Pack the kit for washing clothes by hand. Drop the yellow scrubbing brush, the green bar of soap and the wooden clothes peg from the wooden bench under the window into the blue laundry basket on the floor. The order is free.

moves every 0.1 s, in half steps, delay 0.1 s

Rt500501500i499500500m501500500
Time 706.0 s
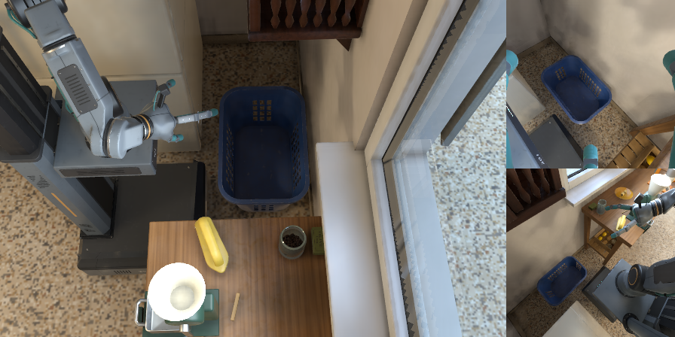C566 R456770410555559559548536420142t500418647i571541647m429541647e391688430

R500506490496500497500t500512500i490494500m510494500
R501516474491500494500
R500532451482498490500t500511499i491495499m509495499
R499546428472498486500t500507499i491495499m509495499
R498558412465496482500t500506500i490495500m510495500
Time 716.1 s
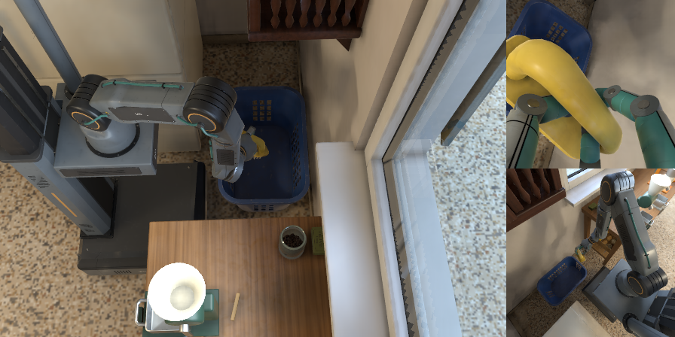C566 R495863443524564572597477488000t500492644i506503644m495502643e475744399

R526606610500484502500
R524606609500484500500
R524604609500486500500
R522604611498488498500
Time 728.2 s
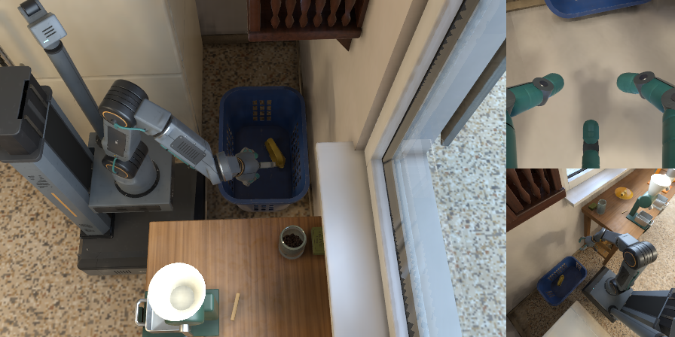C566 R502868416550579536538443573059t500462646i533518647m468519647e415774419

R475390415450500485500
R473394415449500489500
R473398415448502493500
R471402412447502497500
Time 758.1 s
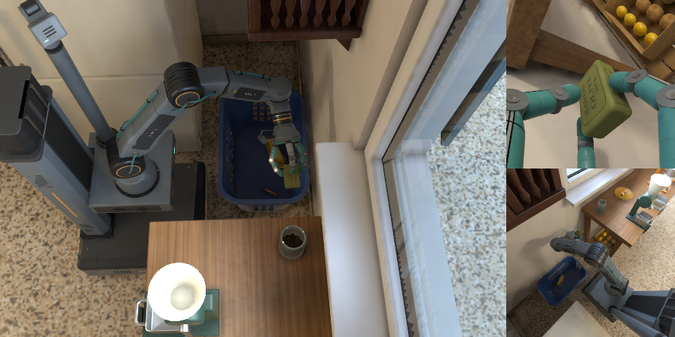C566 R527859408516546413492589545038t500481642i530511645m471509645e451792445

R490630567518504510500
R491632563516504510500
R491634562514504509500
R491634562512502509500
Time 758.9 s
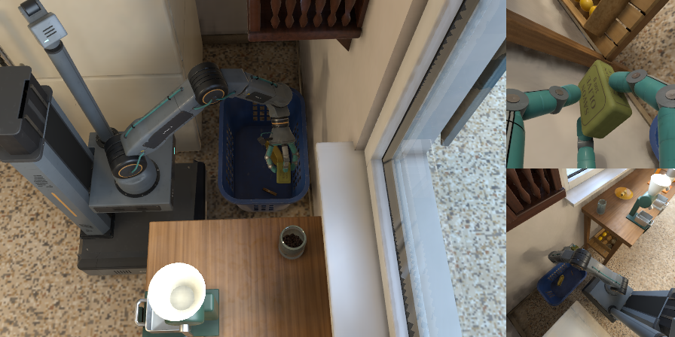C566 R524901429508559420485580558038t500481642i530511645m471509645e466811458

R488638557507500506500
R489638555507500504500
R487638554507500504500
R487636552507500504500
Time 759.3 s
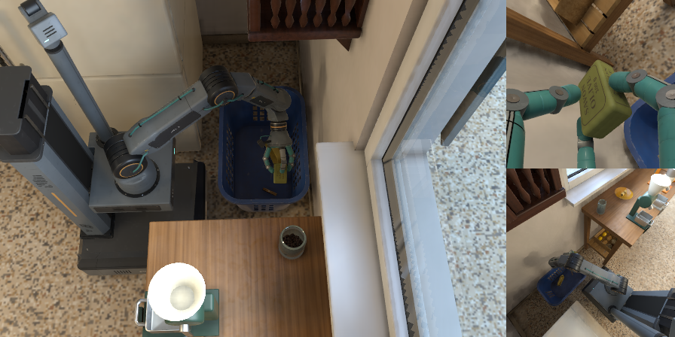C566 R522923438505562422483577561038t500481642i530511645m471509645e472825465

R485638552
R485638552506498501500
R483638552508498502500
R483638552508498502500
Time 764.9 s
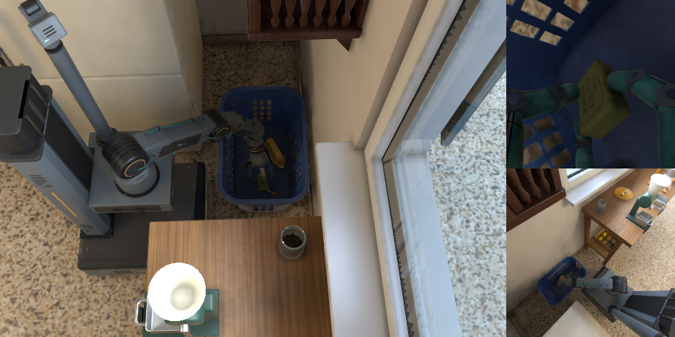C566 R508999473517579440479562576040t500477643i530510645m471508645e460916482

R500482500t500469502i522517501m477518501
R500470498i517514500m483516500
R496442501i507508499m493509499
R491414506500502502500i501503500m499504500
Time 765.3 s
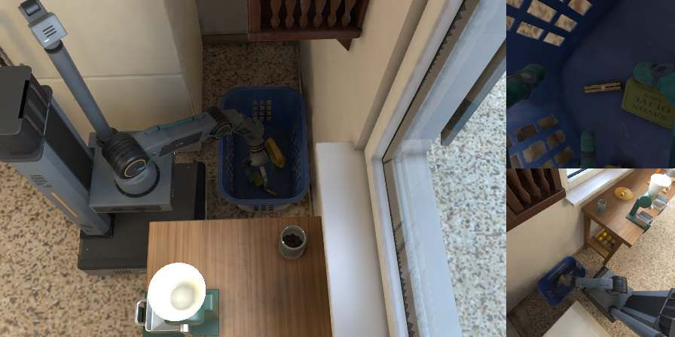C566 R508999473517579440479562576098t500443647i550527647m450527647e461913483

R482386517
R474370527498502502500
R466362536
R460360543496502501500
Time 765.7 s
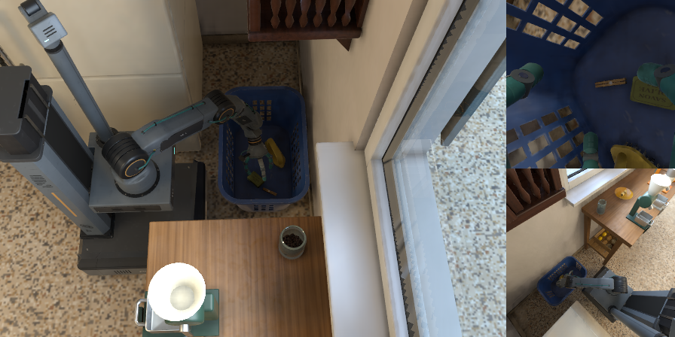C566 R505999476517578440479562576100t500442646i550529647m450529647e466893489

R458360546
R457360548
R457364548498500500500
R460372547
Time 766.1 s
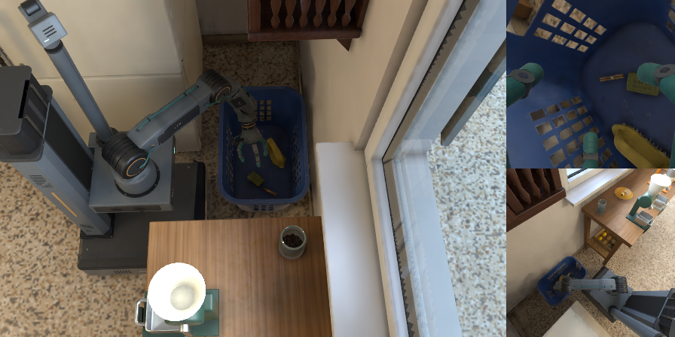C566 R499987483516578439479563575100t500442646i550529647m450529647e463871496

R465394540
R473418529500500500500
R482450517
hold
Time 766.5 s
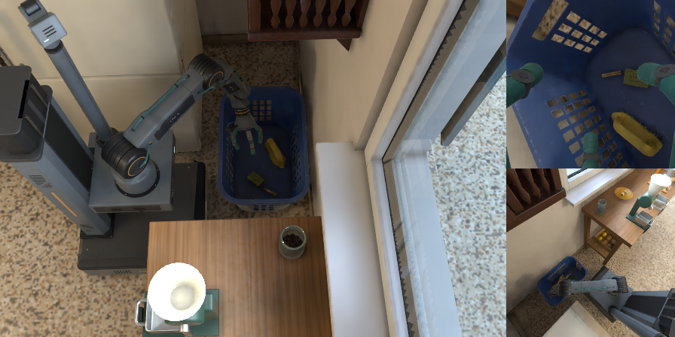C566 R493971489517578439479563575100t500442646i550529647m450529647e458854500

hold
hold
hold
hold
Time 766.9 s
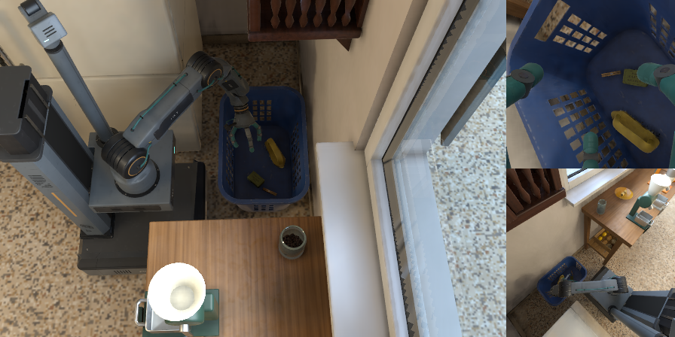C566 R492969490517578439479563575100t500442646i550529647m450529647e457852500

hold
hold
hold
hold
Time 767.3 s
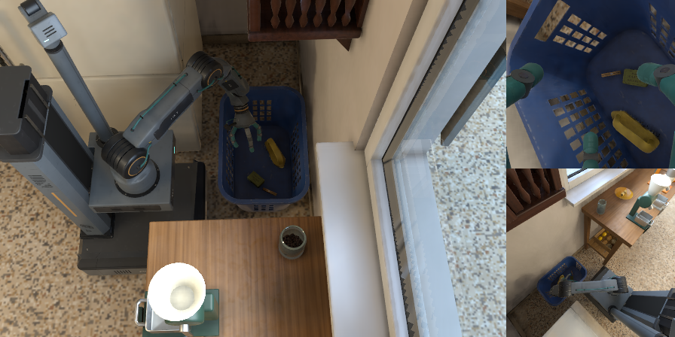C566 R493969490517578439479563575100t500442646i550529647m450529647e457852500

hold
hold
hold
hold
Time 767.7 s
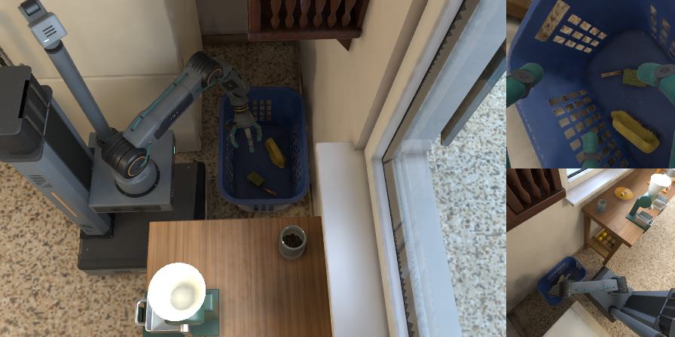C566 R493969490517578439479563575100t500442646i550529647m450529647e457852500

done
